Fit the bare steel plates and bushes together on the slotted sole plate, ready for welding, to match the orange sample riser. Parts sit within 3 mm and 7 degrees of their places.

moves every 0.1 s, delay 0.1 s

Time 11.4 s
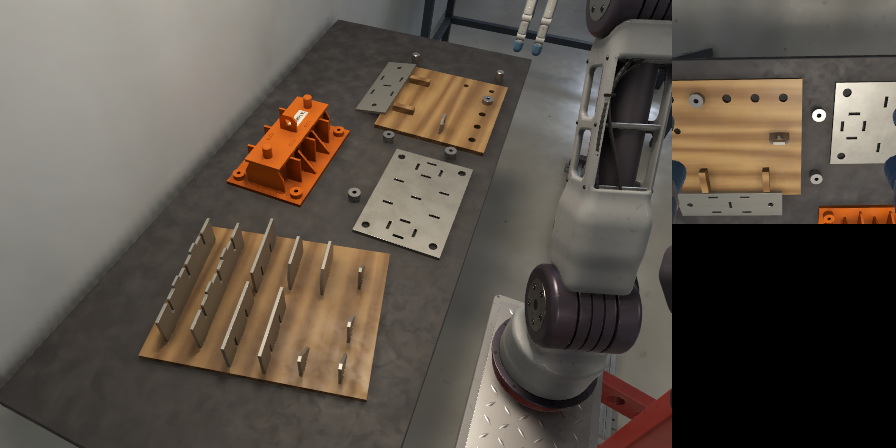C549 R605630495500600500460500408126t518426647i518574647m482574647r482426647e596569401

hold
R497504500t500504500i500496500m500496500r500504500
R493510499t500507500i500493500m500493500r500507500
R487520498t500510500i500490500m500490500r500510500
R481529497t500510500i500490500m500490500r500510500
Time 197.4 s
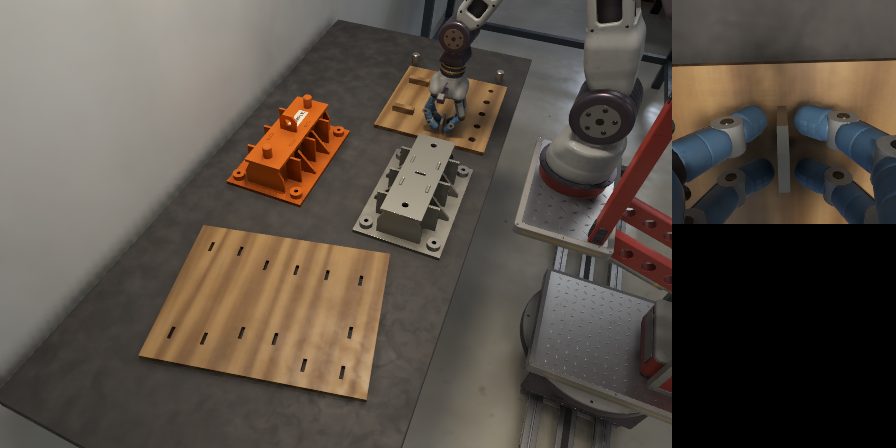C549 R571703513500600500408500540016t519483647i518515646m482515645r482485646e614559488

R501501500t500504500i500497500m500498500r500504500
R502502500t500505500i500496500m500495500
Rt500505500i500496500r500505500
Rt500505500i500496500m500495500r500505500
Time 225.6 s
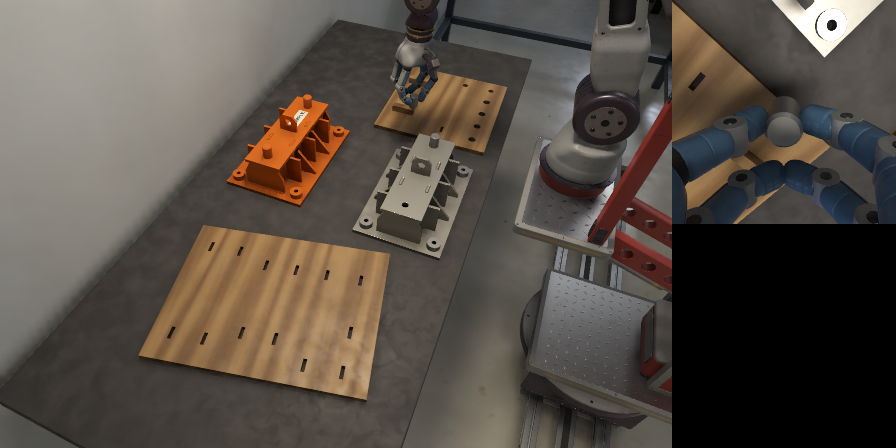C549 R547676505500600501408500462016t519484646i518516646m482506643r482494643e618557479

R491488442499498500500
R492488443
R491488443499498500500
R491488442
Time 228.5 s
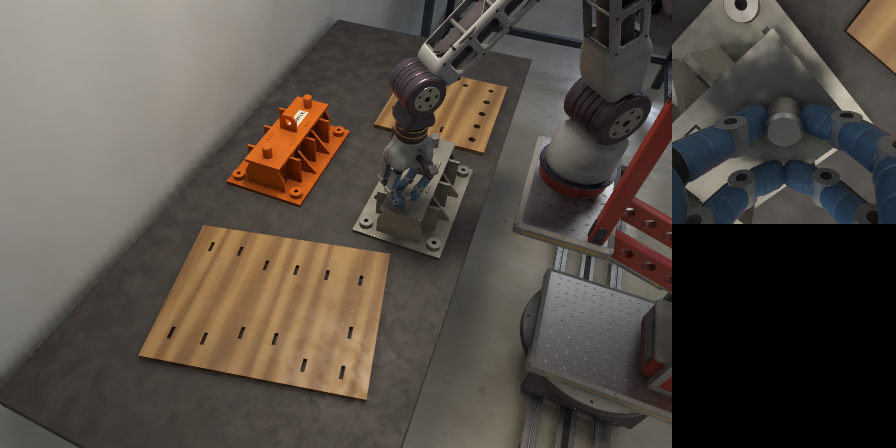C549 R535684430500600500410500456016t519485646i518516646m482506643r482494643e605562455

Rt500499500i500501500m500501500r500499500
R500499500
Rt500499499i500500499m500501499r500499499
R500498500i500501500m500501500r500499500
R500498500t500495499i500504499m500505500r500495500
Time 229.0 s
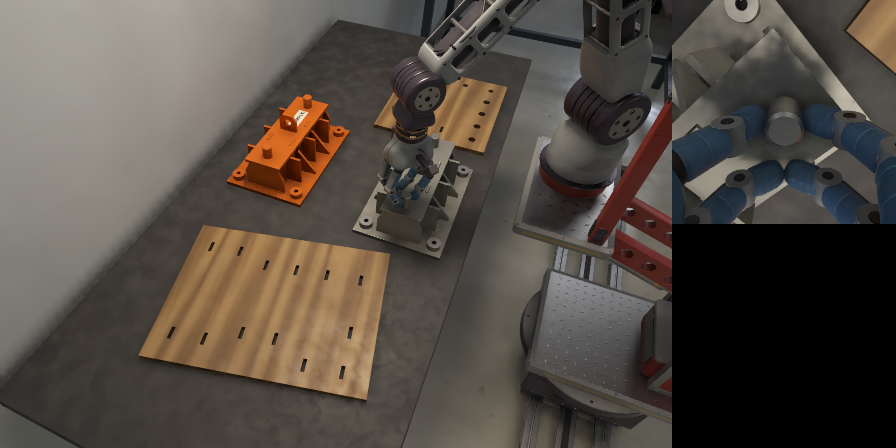C549 R535683430500600500410500456020t519483647i518519647m482507644r482492644e605562455

R500496500t500493500i500507500m500512502r500488502
R500490500t500495501i500505500m500513503r500488503
R500482500i500502500m500511502r500490502
R500471500m500506501
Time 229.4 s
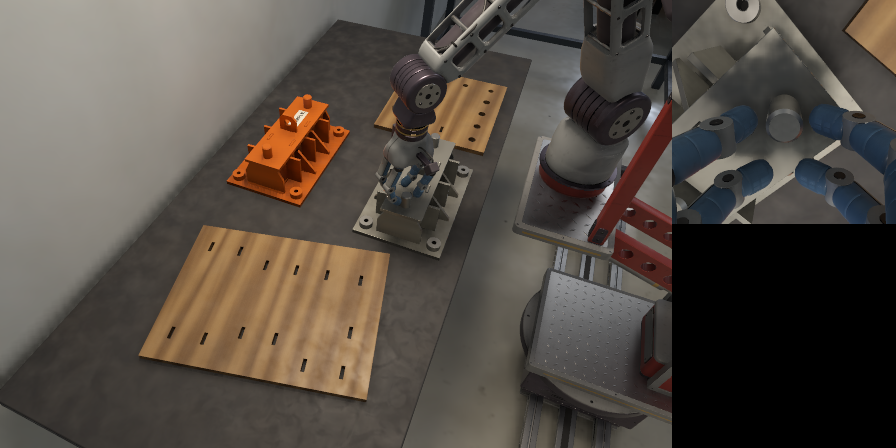C549 R535681430500600500410499455032t519477646i518524646m482517645r482483645e606561455

R500464500r500497501
R500460501m500502501
R500464501
R500471501m500501500
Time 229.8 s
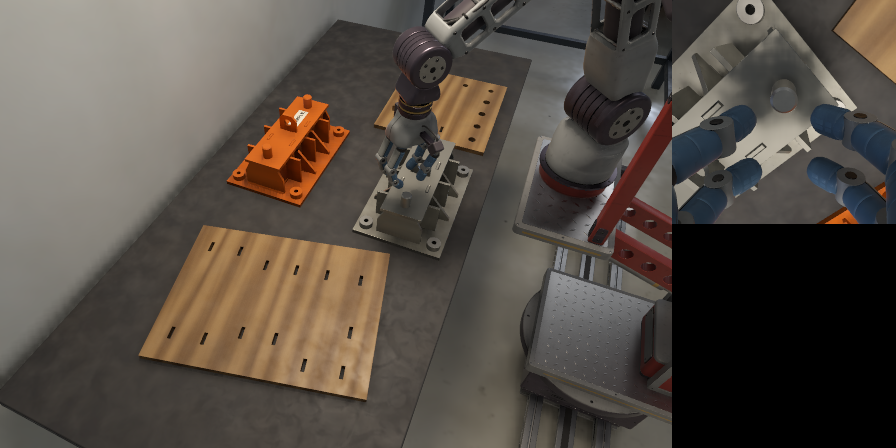C549 R535668430499600500410499455032t519476647i518524646m482523646r482477647e613559458

R500480500
R500490500
hold
hold
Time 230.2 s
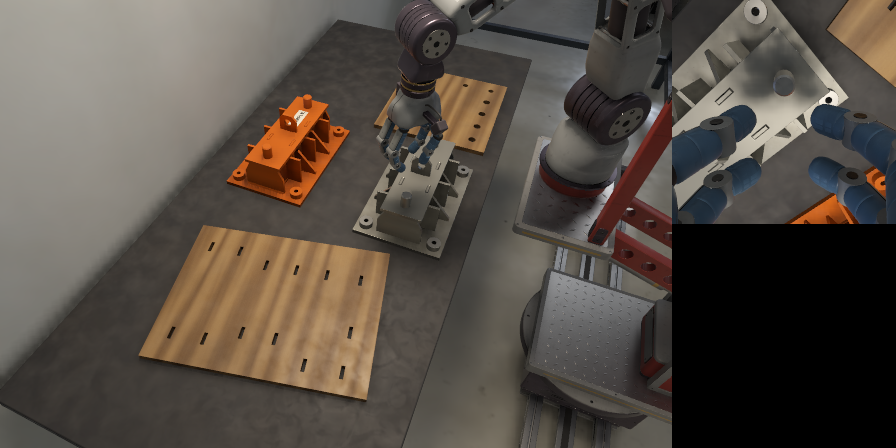C549 R535659430499600500410499456032t519476647i518524646m482523646r482477647e617557459

R500500500
hold
hold
hold
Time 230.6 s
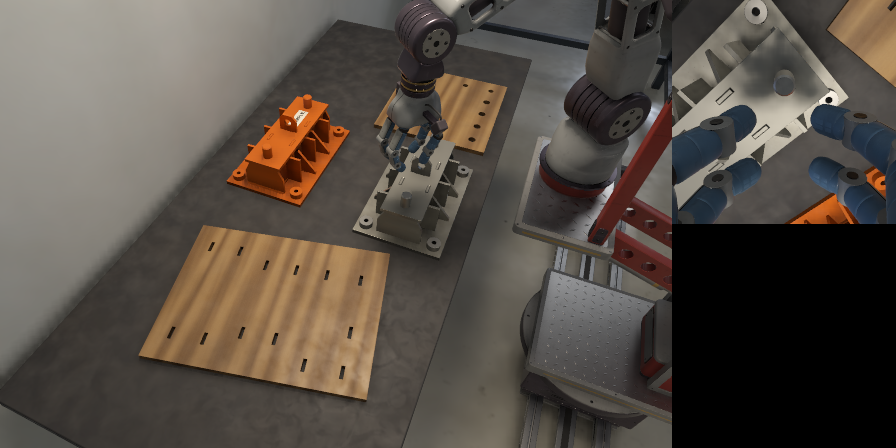C549 R535659430500600500410500455032t519476647i518524646m482523646r482477647e617557459

hold
hold
hold
hold
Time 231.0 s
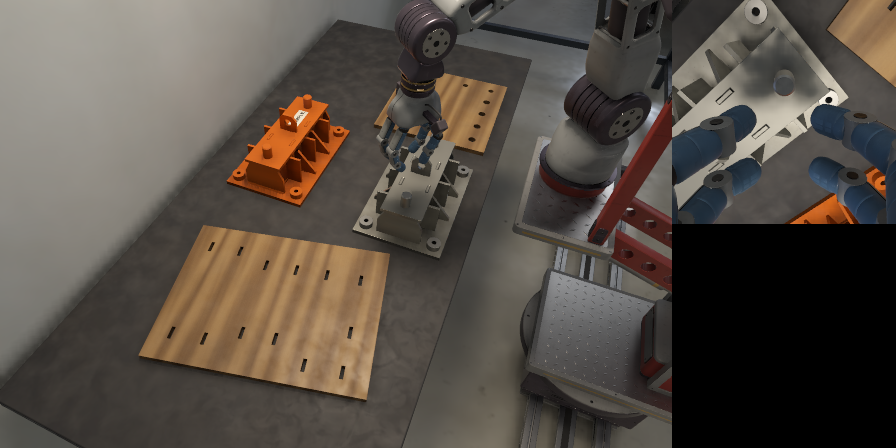C549 R535659430500600500410500455032t519476647i518524646m482523646r482477647e617557459

done
